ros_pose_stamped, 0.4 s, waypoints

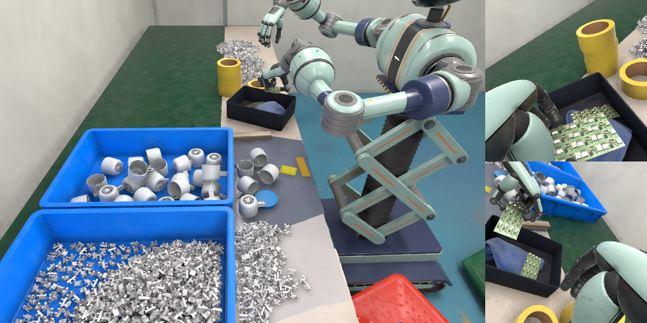R 487 -345 235, -1 0 -100, 70 71 0, 46, tips 15 16 124, 21 77 125, 4 77 126, -12 77 122. L 500 -90 140, -12 -21 -97, -90 43 1, 29, tips 17 -17 107, 16 -78 108, 6 -45 63, -10 -43 56. Camera 658 1001 671, -3 -78 -62, -100 3 1
right_pose: {position: {x: 0.4873, y: -0.3453, z: 0.2353}, orientation: {x: -0.379, y: -0.926, z: 0.000, w: 0.004}}
right_gripper: {position: 0.0455}
right_thumb: {thumb_x: 0.0151, thumb_y: 0.0164, thumb_z: 0.1243}
right_index: {index_x: 0.0211, index_y: 0.0767, index_z: 0.1255}
right_middle: {middle_x: 0.0037, middle_y: 0.0772, middle_z: 0.1256}
right_ring: {ring_x: -0.0124, ring_y: 0.0774, ring_z: 0.1216}
left_pose: {position: {x: 0.5001, y: -0.0900, z: 0.1396}, orientation: {x: 0.530, y: -0.839, z: 0.059, w: 0.107}}
left_gripper: {position: 0.0290}
left_thumb: {thumb_x: 0.0166, thumb_y: -0.0174, thumb_z: 0.1072}
left_index: {index_x: 0.0158, index_y: -0.0781, index_z: 0.1083}
left_middle: {middle_x: 0.0064, middle_y: -0.0447, middle_z: 0.0630}
left_ring: {ring_x: -0.0104, ring_y: -0.0432, ring_z: 0.0556}

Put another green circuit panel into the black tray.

right_pose: {position: {x: 0.4875, y: -0.3457, z: 0.2350}, orientation: {x: -0.379, y: -0.926, z: 0.000, w: 0.005}}
right_gripper: {position: 0.0458}
right_thumb: {thumb_x: 0.0150, thumb_y: 0.0160, thumb_z: 0.1245}
right_index: {index_x: 0.0211, index_y: 0.0774, index_z: 0.1256}
right_middle: {middle_x: 0.0042, middle_y: 0.0777, middle_z: 0.1251}
right_ring: {ring_x: -0.0124, ring_y: 0.0775, ring_z: 0.1214}
left_pose: {position: {x: 0.5092, y: -0.1397, z: 0.0918}, orientation: {x: 0.519, y: -0.844, z: 0.068, w: 0.119}}
left_gripper: {position: 0.0138}
left_thumb: {thumb_x: 0.0163, thumb_y: -0.0238, thumb_z: 0.1053}
left_index: {index_x: 0.0169, index_y: -0.0695, index_z: 0.1061}
left_middle: {middle_x: 0.0065, middle_y: -0.0448, middle_z: 0.0630}
left_ring: {ring_x: -0.0104, ring_y: -0.0433, ring_z: 0.0555}
